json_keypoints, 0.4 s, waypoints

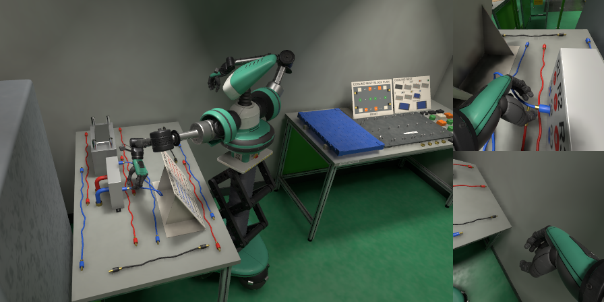R 415 -201 1204, 0 0 -100, 100 0 0, 28, tips 15 25 124, 21 68 125, 4 68 126, -12 69 122, -28 71 109. L 283 555 927, 14 47 -87, 99 -3 15, 28, tips 15 -25 125, 23 -69 126, 6 -68 126, -10 -40 66, -21 -39 59. Base. Camera -908 1312 2093, 51 -65 -56, -75 -65 8
{"right": {"points": [415.6, -201.2, 1323.8, 391.3, -201.2, 1203.8, 439.2, -201.2, 1203.7], "thumb": [15.2, 25.4, 124.5], "index": [21.0, 68.4, 125.4], "middle": [4.1, 68.1, 125.6], "ring": [-12.4, 68.9, 121.7], "little": [-27.9, 71.4, 109.2]}, "left": {"points": [266.1, 498.9, 1032.1, 307.2, 554.3, 931.0, 259.7, 555.8, 923.9], "thumb": [15.4, -25.2, 124.5], "index": [23.5, -68.5, 125.5], "middle": [6.1, -68.1, 125.6], "ring": [-9.9, -40.2, 65.7], "little": [-21.3, -38.8, 59.2]}, "base": [0.0, 0.0, 0.000]}

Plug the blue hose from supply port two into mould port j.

{"right": {"points": [414.8, -201.1, 1324.0, 390.7, -201.1, 1204.0, 438.4, -201.1, 1203.9], "thumb": [14.6, 25.0, 124.9], "index": [21.0, 67.9, 125.4], "middle": [4.1, 68.3, 125.7], "ring": [-12.5, 68.9, 121.8], "little": [-27.9, 71.2, 109.2]}, "left": {"points": [263.1, 492.8, 1093.6, 304.0, 548.3, 992.5, 256.6, 549.8, 985.5], "thumb": [15.2, -24.6, 124.1], "index": [23.7, -68.9, 125.8], "middle": [6.1, -68.0, 125.6], "ring": [-10.0, -40.3, 65.3], "little": [-21.0, -38.8, 59.2]}, "base": [-0.1, -0.2, 0.000]}
